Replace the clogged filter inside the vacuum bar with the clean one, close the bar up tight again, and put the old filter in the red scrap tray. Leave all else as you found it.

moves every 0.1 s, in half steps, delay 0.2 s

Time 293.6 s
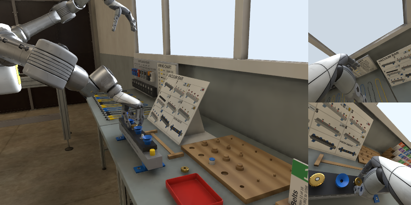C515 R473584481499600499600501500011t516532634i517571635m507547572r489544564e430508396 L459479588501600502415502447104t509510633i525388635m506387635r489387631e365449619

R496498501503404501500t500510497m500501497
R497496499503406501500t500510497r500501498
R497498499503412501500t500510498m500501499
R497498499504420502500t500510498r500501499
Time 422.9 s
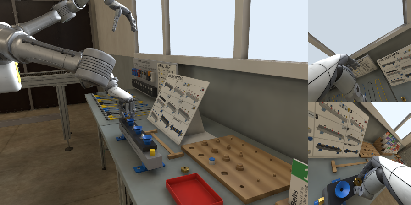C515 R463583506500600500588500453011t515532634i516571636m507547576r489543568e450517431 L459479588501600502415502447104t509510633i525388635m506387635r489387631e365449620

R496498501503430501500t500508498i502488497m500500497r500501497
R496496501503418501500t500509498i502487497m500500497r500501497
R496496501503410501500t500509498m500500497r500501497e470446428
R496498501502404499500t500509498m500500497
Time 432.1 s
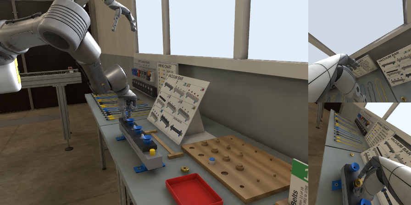C515 R463583506499600499535501594018t515527634i516574635m507549567r489547560e441488407 L459479588501600502415502447104t509510633i525388635m506387635r489387631e365449620

R496498501500502500500m500498508
R496498501500514500500t500499500i500501501m500498508r500499506
R497498499500528500500m500500507r500499506
R497498499500548500500m500500502r500499505
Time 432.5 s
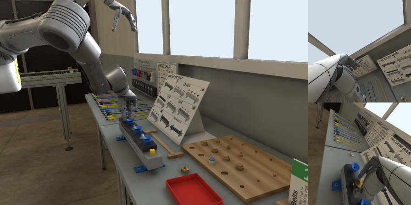C515 R463583506499600499538501592020t514525634i516576635m507546575r489545565e440489407 L459479588501600502415502447104t509510633i525388635m506387635r489387631e365448620

R498498501499562498500m500500502r500498504
R497500502501576497500m500500502r500499502
R497500502501586497500e521552534
R497498502499594498500m500501502
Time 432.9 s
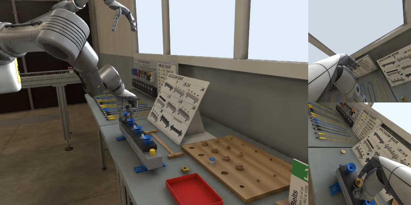C515 R463583506499600500572501569021t514525634i516576636m507546578r489543571e440497406 L459479588501600502415502447104t509510633i525388635m506387635r489387631e365448620

R498498504499596498500
R495500503497594499500
R496498501497592499500e535556583
R496498501497584499500
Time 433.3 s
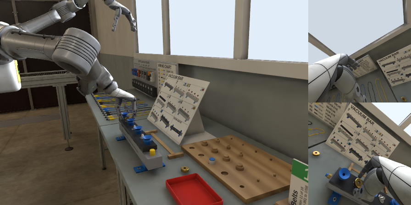C515 R464583507499600501600501510021t514525634i516576636m507547580r489543571e446508417 L459479588501600502415502447104t509510633i525388635m506387635r489387631e365448620

R496498501497574499500
R495498503496556501500
R494498502496540501500
R496498501497524499500
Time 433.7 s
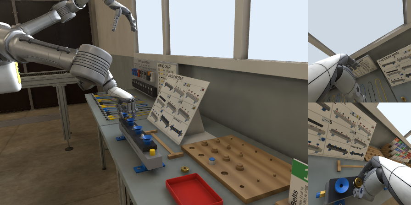C515 R463583507499600502591502459021t514525634i516576636m507547580r489543571e450517429 L459479588501600502415502447104t509510633i525388635m506387635r489387631e365448619

Re504500517
hold
hold
hold
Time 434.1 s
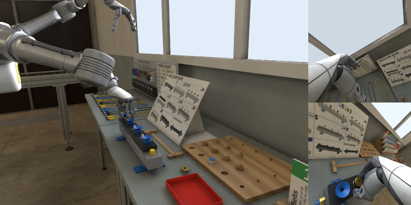C515 R463583507499600501586501449021t514525634i516576636m507547580r489543571e451518432 L459479588501600502415502447104t509510633i525388635m506387635r489387631e365448620

hold
Rt501504500i500495500
Rt501505500i500494500
Rt501505500i500493500
Rt501504500i500498499
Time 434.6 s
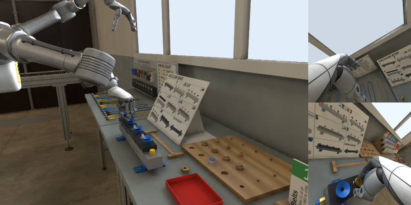C515 R463583507499600501586501449017t515528634i516574636m507547580r489543571e451518432 L459479588501600502415502447104t509510633i525388635m506387635r489387631e365448620

Rt501504500i500499499
hold
Rt500499500
Rt500503499i501493499m500500499
Rt500507498i501489498m500500497r500500497
Rt501511497i502487497m500500496
R496498501500492500500t500510498r500500497
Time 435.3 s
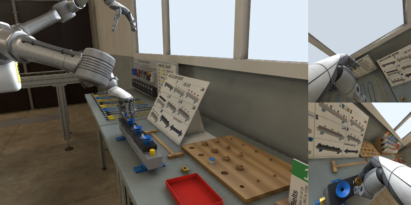C515 R463583507499600501586501449012t515532634i516573636m507547580r489543571e451518432 L459479588501600502415502447104t509510633i525388635m506387635r489387631e365448620

R496498501500478500500t501510498m500500497r500500497
R497498499500462500500t500510498i501488497m500500497r500500497
R497496499500444500500t500509498m500500497r500500497
R498498501500430500500t500510497m500500497r500501497
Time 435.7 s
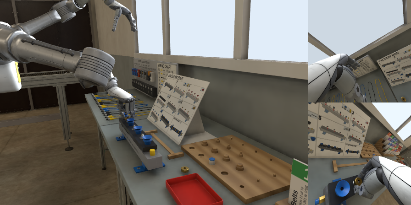C515 R463583507499600500591501458010t516533634i517572636m507548575r489543567e450516429 L459479588501600502415502447104t509510633i525388635m506387635r489387631e365448620

R498498501502418499500e478452433
R498498501502410499500t501510497m500500497r500501497
R497496499503404501500t501510497m500500497
R498496501503404501500t501511497m500500497r500501498e468440439
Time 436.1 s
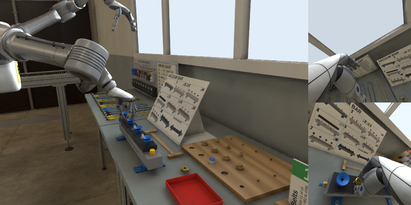C515 R463583507499600499600501508011t516533634i516571635m507548572r489544563e446507417 L459479588501600502415502447104t509510633i525388635m506387635r489387631e365448620

R498498501503406501500t501511497m500501498
R498498501503412501500t501510497r500502499
R498496501503420501500t501511497
R498496501503434501500t501511497
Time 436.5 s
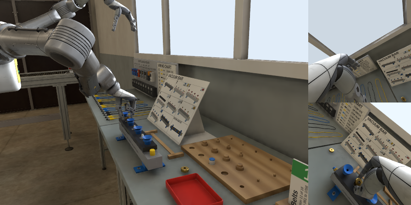C515 R463583506500600498573501568011t516532634i516570635m507548568r489545561e440496407 L459479588501600502415502447104t509510633i525388635m506387635r489387631e365448620

R498496501501450502500t501511497
R498496501501468502500t501511497
Rt501511497i502491497
Rt501512497
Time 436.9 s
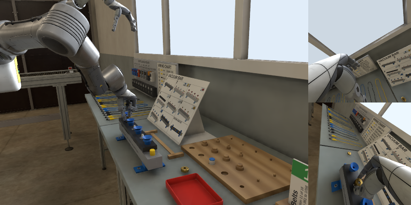C515 R463583506500600499538501593012t515531634i516570635m507549568r489547560e440489407 L459479588501600502415502447104t509510633i525388635m506387635r489387631e365448620

Rt500511497
Rt501512497i501491498
Rt500506499i500495499
Rt500499500i500499500
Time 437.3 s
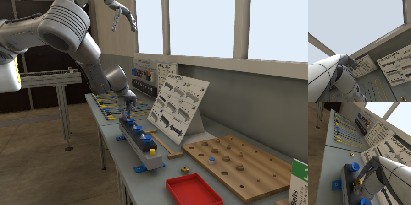C515 R463583506500600499535501594014t515530634i516570635m507549568r489547560e440488407 L459479588501600502415502447104t509510633i525388635m506387635r489387631e365448620

Ri500501500
hold
R498498501t500500499i500501500
Ri500502500
Rt499497500i500504500
Ri500503500
hold
Rt500498500i500501500m500499504r500498504
R496498501500506500500i500501500m500498508r500499505
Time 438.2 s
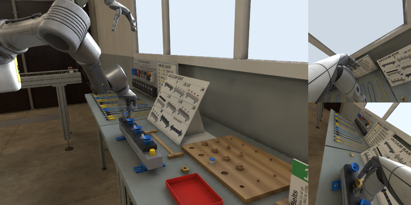C515 R463583507500600499535501594019t515526634i516575635m507549568r489547560e440488407 L459479588501600502415502447104t509510633i525388635m506387635r489387631e365448620

R496500501500520500500i500502500m500498508r500499506
R496500501500538500500m499500507r500499506
R497500499500556500500r500499505e502536499
R498498501502570499500r500498504
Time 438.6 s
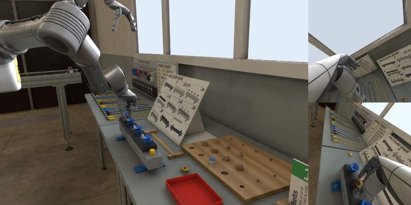C515 R463583507499600499548501588020t514525634i517576635m507546577r489545567e440492406 L459479588501600502415502447104t509510633i525388635m506387635r489387631e365448620

R497496502501582497500m500500502r500499502
R497496502499590498500e524554539
R498498501499596498500
R498500501497596499500
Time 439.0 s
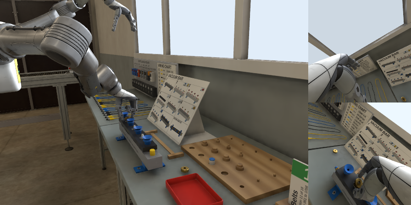C515 R463583507499600501587501550021t514525634i517577635m507547580r489543571e442501409 L459479588501600502415502447104t509510633i525388635m506387635r489387631e365448620

R497500502497594499500e536558580
R496498501496586498500
R496498501496578498500
R496498501496566501500
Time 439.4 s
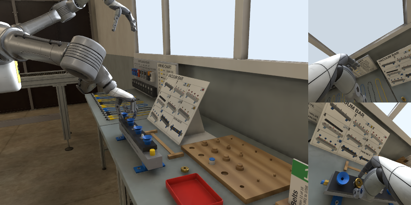C515 R464583507499600502599501486021t514525634i517577635m507547580r489543571e448512422 L459479588501600502415502447104t509510633i525388635m506387635r489387631e365448620

R497498502496550501500e515526553
R498498501497532499500
hold
R497498499497504499500
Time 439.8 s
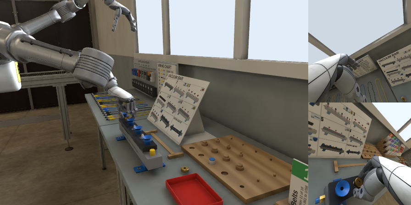C515 R464583507500600501587501451021t514525634i517577635m507547580r489543571e450518432 L459479588501600502415502447104t509510633i525388635m506387635r489387631e365448620

hold
hold
Rt500502500i499498500
Rt501504500i500496500
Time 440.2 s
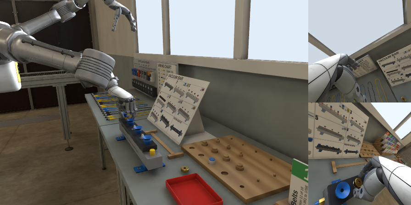C515 R464583507500600500586500450021t514525634i517577635m507547580r489543571e451518432 L459479588501600502415502447104t509510633i525388635m506387635r489387631e365448620

Ri500496500
Rt500503500i500495500
Rt501503500i500496500
Ri500496500
Rt501503501i500501500
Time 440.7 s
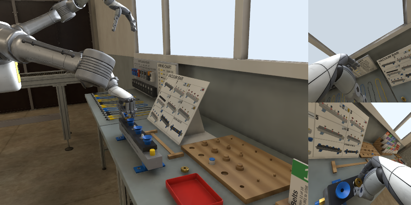C515 R464583507500600500586500450013t515530634i516572636m507547580r489543571e451518433 L459479588501600502415502447104t509510633i525388635m506387635r489387631e365448620

R496498501t500501500i500498499
Rt500504499i501493498m500500498r500500499
Rt500504498m500500496r500500497
R497498499500492500500t500503499
R496498501500480500500t500503499i500494499m500500497r500500497
R496498501500462500500t500504499m500500497r500500497
R496498501500444500500t500504499m500500497
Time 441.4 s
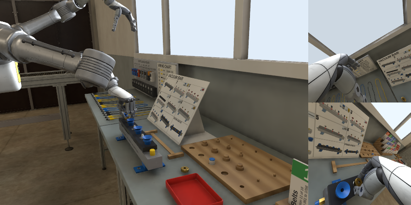C515 R464583507499600500588500453012t515531634i517571635m507547577r489543568e450517431 L459479588501600502415502447104t509510633i525388635m506387635r489387631e365448620

R497498499503428501500t500504499i501493498m500500497r500501497e484458441
R497498499503418501500t500505499i501491498m500500497
R496496501503410501500t500507499m500500497r500501497
R496496501502404499500t500508498i502490498m500500497e467440428
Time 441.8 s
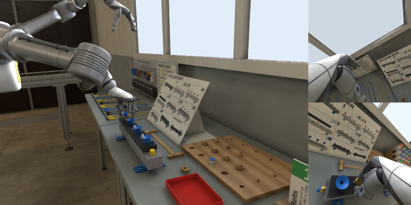C515 R463583507499600500600501493011t515531633i516571635m507547573r489544565e447510420 L459479588501600502415502447104t509510633i525388635m506387635r489387631e365448620

R496496501502402499500t500509498i502489497m500501497r500501498
R497498502503406501500t500509498r500501498
R497498502504412502500t500509498
R498496501504420502500t500509498m500501499r499501499
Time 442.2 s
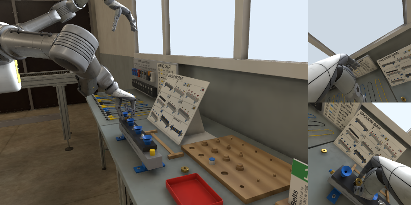C515 R463583507500600498583501556011t515532634i516570635m507548569r489545562e441499408 L459479588501600502415502447104t509510633i525388635m506387635r489387631e365448620

R498496501503434501500t500510498
R498496501501450502500t500510498
R498498501500468500500t500511497i501491498
R498498501t500509497i501493498
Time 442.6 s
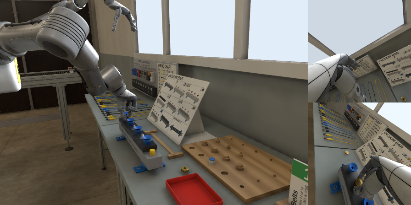C515 R463583507500600499544501590012t515531634i517569635m507549568r489546561e440490406 L459479588501600502415502447104t509510633i525388635m506387635r489387631e365448620

Rt500508498i501495499
Rt500509498i501493499
Rt500506499i501496499
Rt500503499i500498499
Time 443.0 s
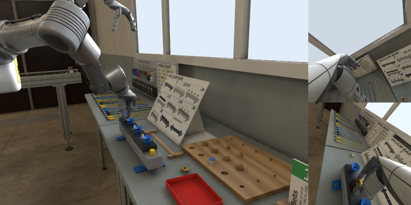C515 R463583506500600499535501594013t515530634i517570635m507549568r488546561e440489407 L459479588501600502415502447104t509510633i525388635m506387635r489387631e365448620

Rt500501500i500500499
Rt500500499
Rt500499500i500501500
hold
Rt500499500i500502500
Rt499497500i500504500
hold
Rm500499502r500499502
Ri500502500m500499506r500498505
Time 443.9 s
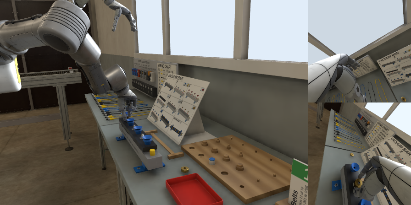C515 R463583507500600499535501594019t515526634i516574635m507549568r488546561e440489407 L459479588501600502415502447104t509510633i525388635m506387635r489387631e365448620

R497498499500506500500m500499506r501499506
R497498499500520500500i500502501m500500507r501499506e500514500
R496498501500538500500m500500506r500499505
R496498501500556500500m500500505r500499504
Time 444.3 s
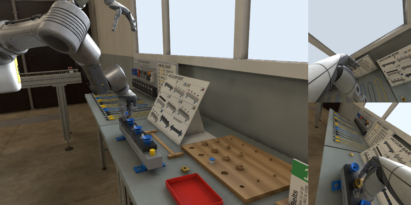C515 R463583506499600499540501591021t514525634i516576635m507547574r489545567e440490406 L459479588501600502415502447104t509510633i525388635m506387635r489387631e365448620

R497500499500572500500
R498498501501582497500m500500502e515546521
R497498502501590497500r500500501
R497498502499594498500
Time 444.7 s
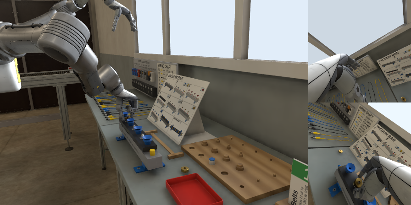C515 R463583506498600500578501563021t514525634i516577636m507547579r489544571e441498407 L459479588501600502415502447104t509510633i525388635m506387635r489387631e365448620

R496500501497596499500
R497498502497594499500e536560580
R497498502497588499500
R496498501496578498500
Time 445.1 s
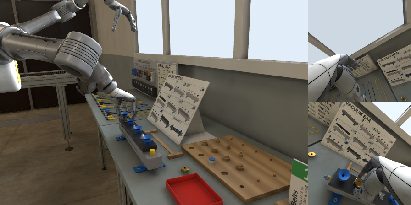C515 R463583507499600502600501501021t514525634i516577636m507547580r489544571e446510418 L459479588501600502415502447104t509510633i525388635m506387635r489387631e365448620

R496498501494566499500e519536567
R496498501496550501500
R497498502497532499500
hold
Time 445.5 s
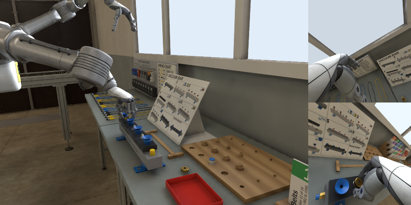C515 R464583507499600501589501455021t514525634i516577636m507547580r489544571e450517430 L459479588501600502415502447104t509510633i525388635m506387635r489387631e365448620

R497498502497504499500
R497496499
R497496499500500500500
Rt501503501i500496500
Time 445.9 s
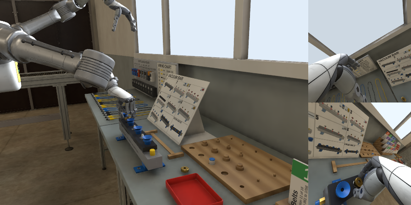C515 R463583507500600500586500449021t514525634i516577636m507547580r489544571e450519433 L459479588501600502415502447104t509510633i525388635m506387635r489387631e365448620

Rt501504501i500494500
Rt501505500i500494500
Rt501506500i500494500
Rt501506500i500499500
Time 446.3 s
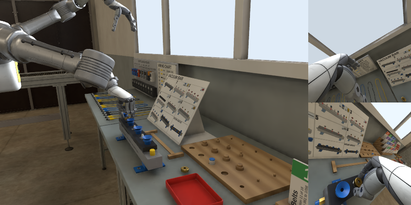C515 R463583507500600501586501450015t515529635i516573636m507547580r489544571e450518432 L459479588501600502415502447104t509510633i525388635m506387635r489387631e365448620

hold
Rt500503499i500493498
Rt500506498i501488497m500500498r500500498
R498500501t501510497i502484496m500500496r500500497
Rt500511497r500500497
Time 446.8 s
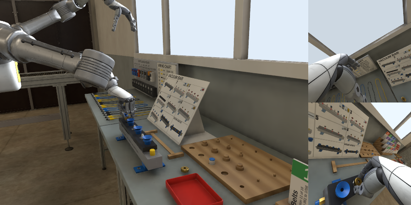C515 R463583507500600501586501450012t515532635i516572636m507547580r489544571e450518432 L459479588501600502415502447104t509510633i525388635m506387635r489387631e365448620

R497498502500492500500t501511497m500500497r500500497
R495498503500480500500t501511497m500500497r500500497
R497498502500462500500t501511497m500500497r500500497
R497498502500444500500t500511497m500500497r500500497
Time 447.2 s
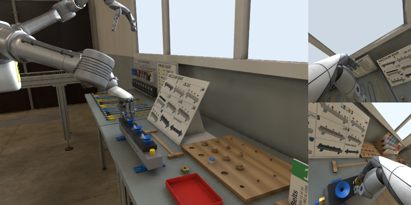C515 R464583507499600500589501455011t516532634i516571636m507548575r489544567e450518431 L459479588501600502415502447104t509510633i525388635m506387635r489387631e365448620

R497498499500430500500t500510497m500500497r500501497e486458441
R497498499502418499500t500511497m500500497r500501497
R496496501503410501500t500511497m500500497r500501497
R496496501503404501500t500511497m500500497r500501498
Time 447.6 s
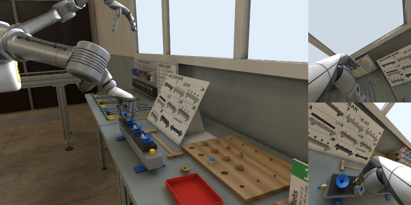C515 R463583507499600499600501500011t515532634i516570636m507548571r489545563e447510420 L459479588501600502415502447104t509510633i525388635m506387635r489387631e365448620

R497498499503404501500t500511497m500501497e468438439
R497498499503406501500t500511497r500502499
R497496499501412502500t500511497
R497498499501422502500t500512497
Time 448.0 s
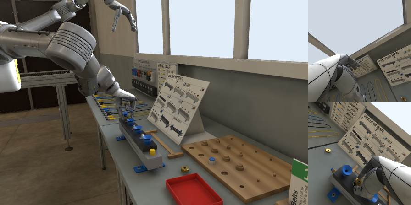C515 R463583507500600499578501563012t515531634i516570636m507549568r489546561e441498408 L459478588501600502415502447104t509510633i525388635m506387635r489387631e365447620

R498496501504436502500t500512497
R498496501504450502500t500512497
R498496501501468502500t500512497i502488497
R498498501500486500500t500512497
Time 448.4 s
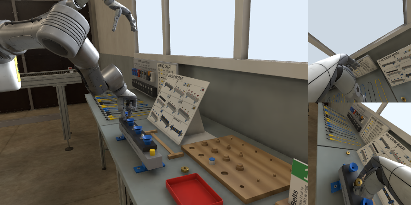C515 R463583506500600499540501591012t515531634i516569636m507549568r489547560e440490406 L459479588501600502415502447104t509510633i525388635m506387635r489387631e365448620

Rt500512497
Rt501513497
Rt501512497
Rt500506499i501494499
Rt500499500i500499500
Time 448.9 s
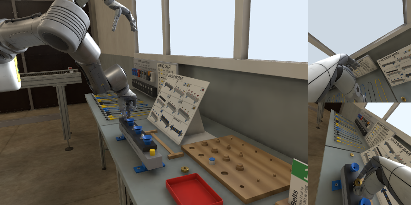C515 R463583506500600499535501594014t515529635i516570636m507549568r489547560e440488407 L459479588501600502415502447104t509510633i525388635m506387635r489387631e365448620

Ri500501500
hold
Rt500499500i500501500
Ri500501500
Rt499496500i500505500m500500501
Rt499495500i500506500m500499506r500498505
Rt500496500m500498508
Rt500499500m499498508r500499506
Rm499500506r500499506
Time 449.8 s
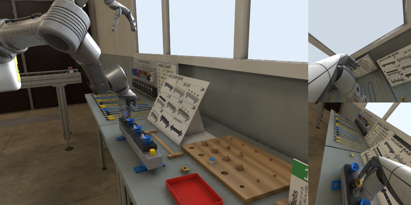C515 R463583506500600499535501594021t514525635i516576636m507548571r489546563e440489407 L459479588501600502415502447104t509510633i525388635m506387635r489387631e365448620

hold
R496498501500508500500i500500499m500500502r500499504
R496498501500522500500m500500502r500499502
R496498501500538500500
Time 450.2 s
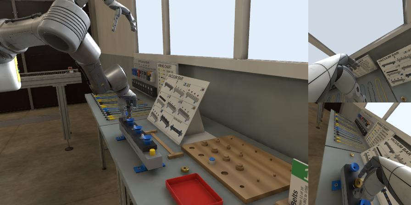C515 R463583506500600499535501594022t514524635i516577636m507547578r489544570e440489406 L459479588501600502415502447104t509510633i525388635m506387635r489387631e365448620

R496498501500554500500
R498498501500570500500
R498500501499582498500
R497500502499590498500e523558540
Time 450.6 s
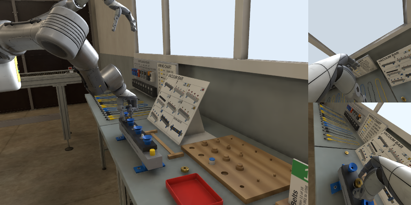C515 R463583506499600500562501579022t514524635i517577635m507547580r489543571e439496405 L459479588501600502415502447104t509510633i525388635m506387635r489387631e365448620

R497498502499596498500
R497498502499596498500
R496500501496594498500e535564578
R496498501496588498500
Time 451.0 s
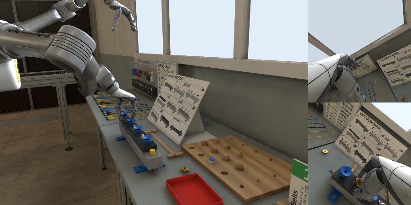C515 R463583507498600501597501526022t514524635i517577635m507547580r489543571e444508414 L459479588501600502415502447104t509510633i525388635m506387635r489387631e365447620

R497496502496578498500
R497496502497564499500e518538565
R497498502497550499500
R497498502497532499500
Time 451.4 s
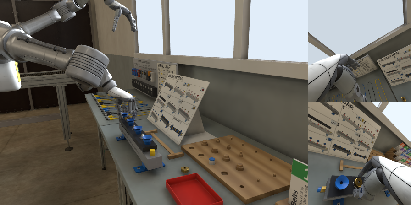C515 R463583507499600502595501467022t514524635i517577635m507547580r489543571e448518428 L459479588501600502415502447104t509510633i525388635m506387635r489387631e365448620

R497498502496516501500
hold
hold
R497498499t501503499
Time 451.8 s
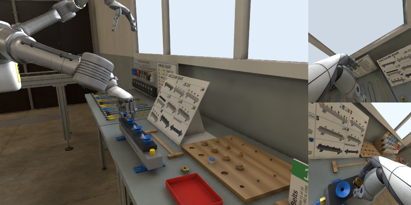C515 R463583507499600501586501449022t514524635i517577635m507547580r489543571e449521432 L459479588501600502415502447104t509510633i525388635m506387635r489387631e365448620

Rt501506500i500496501
Ri500496500
Rt501504500i500495500
Rt501504500i500494500
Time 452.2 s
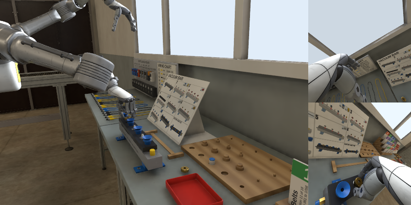C515 R463583507499600500586501449016t515529634i517575636m507547580r489543571e449521432 L459479588501600502415502447104t509510633i525388635m506387635r489387631e365448620

Rt501504500i499500500
Rt501504500
Rt500502499i500494499
Rt500506498i501489498m500500498r500500498
Rt501510497i502485497m500500496r500500497
R496498501502498499500t501510497r500500497
R496498501502486499500t501511497m500500497r500500497
